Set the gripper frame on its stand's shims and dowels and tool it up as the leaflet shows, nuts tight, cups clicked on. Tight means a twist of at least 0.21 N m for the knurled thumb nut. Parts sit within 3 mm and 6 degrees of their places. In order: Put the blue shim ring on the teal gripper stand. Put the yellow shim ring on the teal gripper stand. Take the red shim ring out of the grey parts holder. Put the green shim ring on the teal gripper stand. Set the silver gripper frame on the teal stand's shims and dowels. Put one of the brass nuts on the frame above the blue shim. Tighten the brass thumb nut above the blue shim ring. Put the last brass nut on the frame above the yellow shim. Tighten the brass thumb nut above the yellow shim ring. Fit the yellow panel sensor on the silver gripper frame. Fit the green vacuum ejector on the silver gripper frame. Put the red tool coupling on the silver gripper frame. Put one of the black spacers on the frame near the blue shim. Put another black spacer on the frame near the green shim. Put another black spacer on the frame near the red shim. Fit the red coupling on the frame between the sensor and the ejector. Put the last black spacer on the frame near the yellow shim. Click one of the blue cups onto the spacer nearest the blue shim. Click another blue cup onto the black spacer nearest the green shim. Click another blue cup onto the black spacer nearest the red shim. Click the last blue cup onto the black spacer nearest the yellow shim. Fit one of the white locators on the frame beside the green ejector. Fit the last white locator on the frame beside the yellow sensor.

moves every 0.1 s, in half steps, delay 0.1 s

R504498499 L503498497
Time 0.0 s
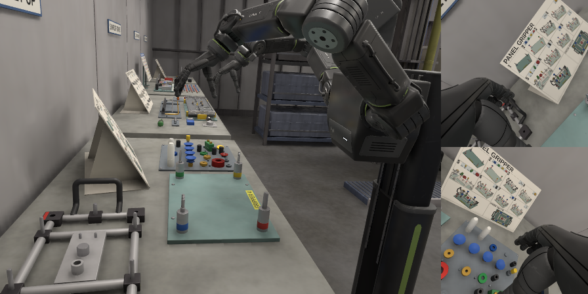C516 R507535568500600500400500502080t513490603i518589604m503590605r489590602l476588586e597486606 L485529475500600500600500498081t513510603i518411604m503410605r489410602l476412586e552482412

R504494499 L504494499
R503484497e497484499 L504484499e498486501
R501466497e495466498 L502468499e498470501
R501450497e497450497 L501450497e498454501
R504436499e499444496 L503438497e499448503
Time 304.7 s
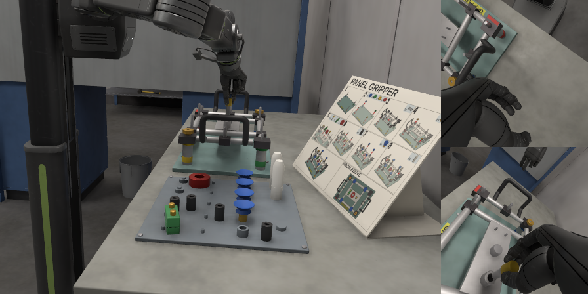C516 R508549542500600500532500595010t513526604i521549606m505550605r492536547l482535543e481491449 L507539649523569568502429571032t512483604i520439606m505438605r492466555l482467550e443470677

R496520498
R496524498i498493498
R497526499
R497524499
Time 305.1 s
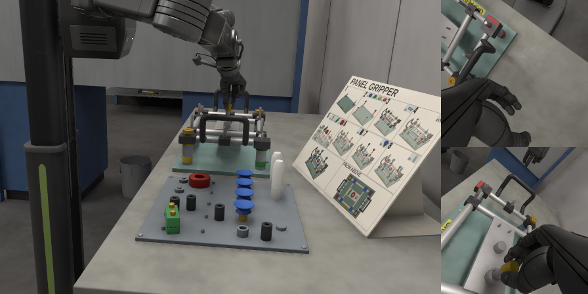C516 R508553541500600499532501595011t513526604i520549606m505550605r492536547l482535543e481493449 L507539649523569568502429571032t512483604i520439606m505438605r492466555l482467550e443470677

R497518499499500498500
R497510499
hold
hold
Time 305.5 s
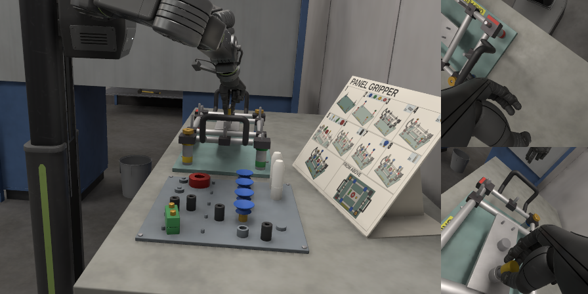C516 R508556542501600499532501595011t513526605i520549606m505550605r492536547l482535543e482494450 L507539649523569568502429571032t512483604i520439606m505438605r492466555l482467550e443470677

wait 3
R499500498
hold
hold
R498498497
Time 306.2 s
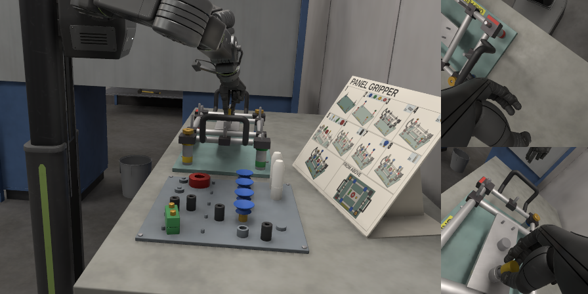C516 R508556541501600499532501595011t513526605i520549606m505550605r492536547l482535543e482494450 L507539649523569568502429571032t512483604i520439606m505438605r492466555l482467550e443470677

hold
hold
R499498498t501508498i499495498m500496498
R499496498t500503499i500498499m500499499
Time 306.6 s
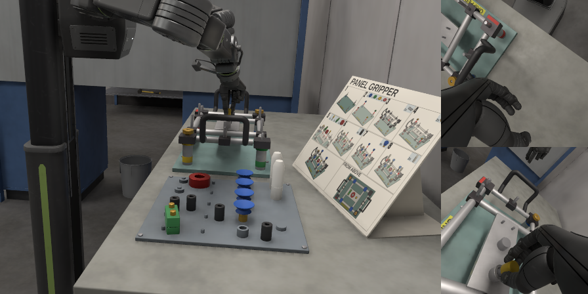C516 R508556541501600499532501595011t513526605i520549606m505550605r492536547l482535543e481494450 L507539649523569568502429571032t512483604i520439606m505438605r492466555l482467550e443470677

R499488498t500499500i500501500m500501500
R496476498t500499500i500501500m500501500
R496460493500504500500t500498500i499502500m500502500
R493448483500510500500t500501500i499500500m500501500
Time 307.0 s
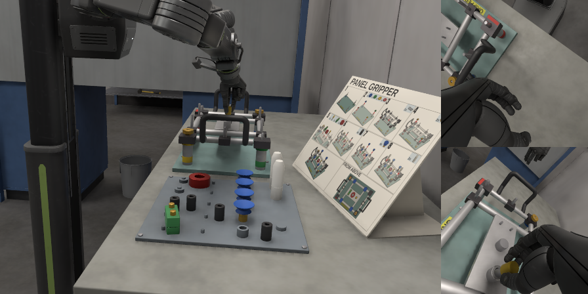C516 R508552541501600499532501595014t513524605i520550606m505552605r492536547l482535543e481493449 L507539649523569568502429571032t512483604i520439606m505438605r492466555l482467550e443470677

R487442459500516500500t500497500i500503500m500503500
R483444431500520500500t500492500i500511500m500508500r500500502l500499503
R477456402501524502500t500490500i500513500m500510500r500499503
R473468384501528502500t500494500r500498506l500498505
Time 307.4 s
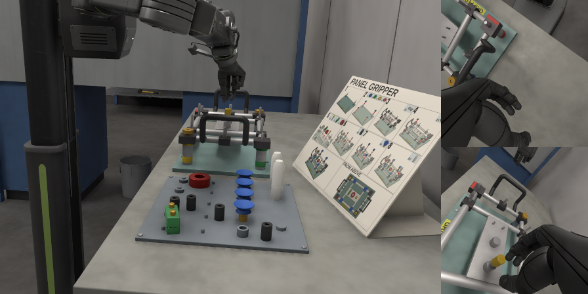C516 R506544533501600499541501591024t513520605i520557606m505557605r492536548l482534544e476489443 L507540649523569568502429571032t512483604i520439606m505438605r492466555l482467550e443470677

R469482372501530502500i500504499l500499502
R467492369500530500500m501502500r500500503
R468502368500530500500r500500502l501500501
R469508369498530501500r500500502
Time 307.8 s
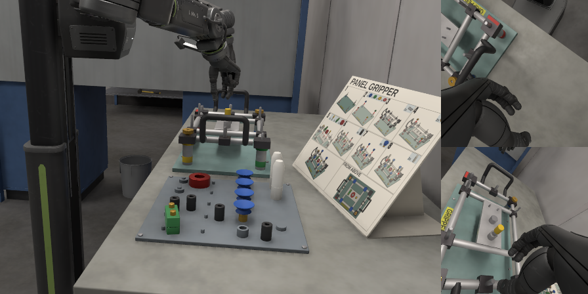C516 R501541512501600500556500583035t512515605i520563605m505563605r492534553l482533547e454486430 L507539649523569568502429571032t512483604i520439606m505438605r492466555l482467550e443470677

R469512369499530503500
R469516369499530503500l500500501
R469520369498530501500r500500501l500500502e371484497 Le502498499
R469524369498530501500
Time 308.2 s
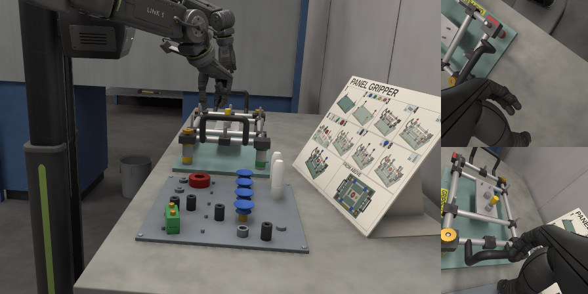C516 R496543489500600500570500571035t512515605i520563605m506563605r492534555l482533548e429483424 L507539649523569568502429571032t512483604i520439606m505438605r492466555l482467550e444470676

R469526372500532500500
R469530372500532500500
R469534372500530500500e421490516
R471536373498530501500e435496515
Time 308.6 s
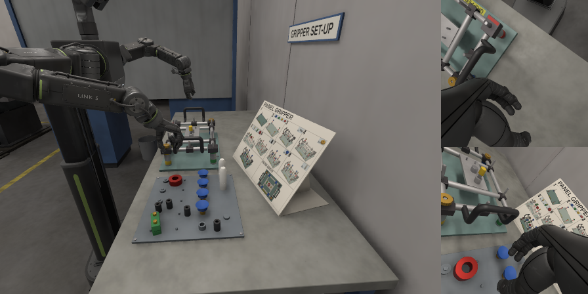C525 R457578408500600500575500566035t512515605i520563605m506563605r492534556l482533550e381509358 L452569591515569571494429571032t512483604i520439606m505438605r492466555l482467550e385500611

R485540373498530501500
R486544375498530501500
R485550378497530499500
R485554382499530498500
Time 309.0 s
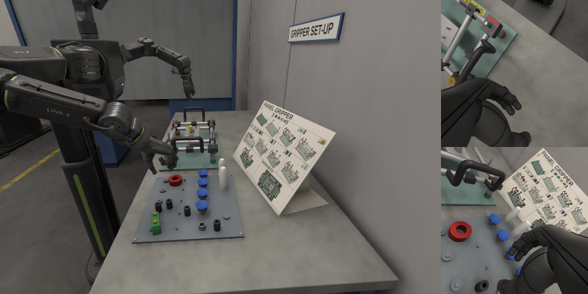C525 R455585386500600500586500551035t512515605i520563605m506563606r492534556l482533550e371509360 L452569591515569571494429571032t512483604i520439606m505438605r492466555l482467550e385499611

R486560395500528500500
R490562413498526501500e502528499 Le500498500
R492560438498520501500e508526499
R494552461497516499500
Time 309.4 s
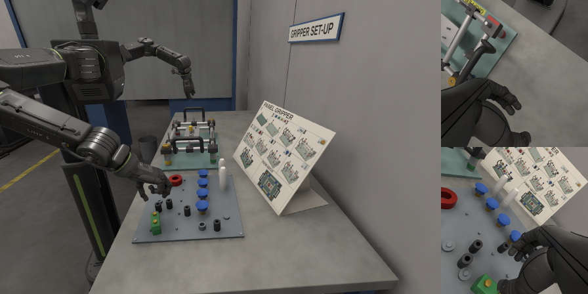C525 R453597367500600501594500535035t512515605i520563605m506563605r492534556l482533550e369514360 L452569591515569571494429571032t512483604i520439606m505438605r492466555l482467550e385499611

R496538480
R497526493497506499500
hold
R498504501
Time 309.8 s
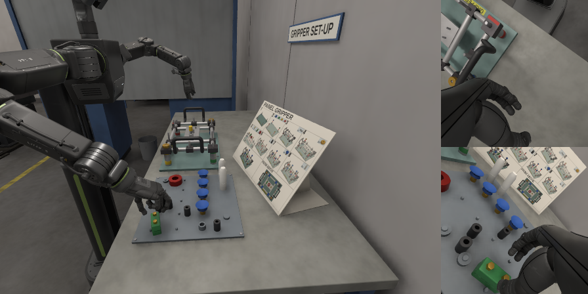C525 R452602365500600500595500531035t512515605i520563605m506563605r492534556l482533550e371515360 L452569591515569571494429571032t512483604i520439606m505438605r492466555l482467550e386499611

R498500501500500500500
hold
hold
R496510502
R495520502
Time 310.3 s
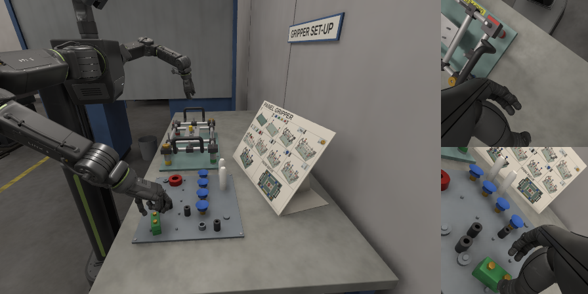C525 R452603365500600500595500531035t512515605i520563605m506563605r492534556l482533550e371515360 L452569591515569571494429571032t512483604i520439606m505438605r492466555l482467550e386499611

R496530502
R496534502
R498536501
R498532501t500504500i500498500m500497500
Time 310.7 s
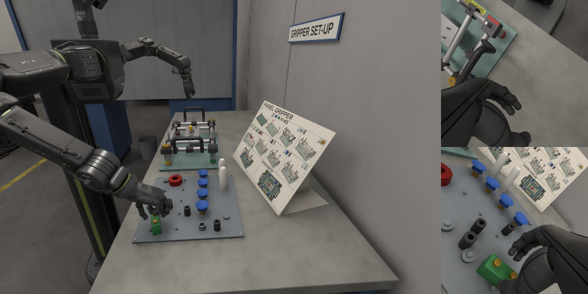C525 R452607365500600500595500531035t512515605i520563605m506563605r492534556l482533550e373517359 L452569591515569571494429571032t512483604i520439606m505438605r492466555l482467550e386499611

R497522499t500506500i500496500m500494500
R498512501i500496500
Rt500505500i500496500m500494500
R498500501t500505500i500496500m500494500
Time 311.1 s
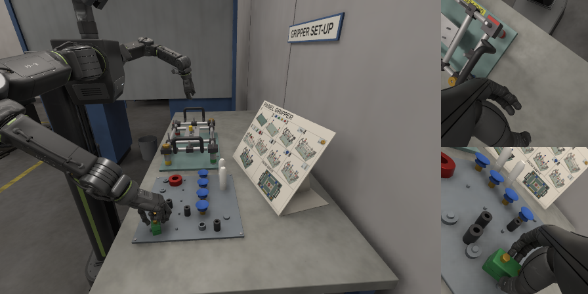C525 R452612365500600500595500531025t513521605i520559605m506558606r492534556l482533550e375520359 L452569591515569571494429571032t512483604i520439606m505438605r492466555l482467550e386499611

Rt500505500i500496500m500494500
Rt500500499i500496500m500499499
Ri500496500
R498498501t500508498i500499499m499495498
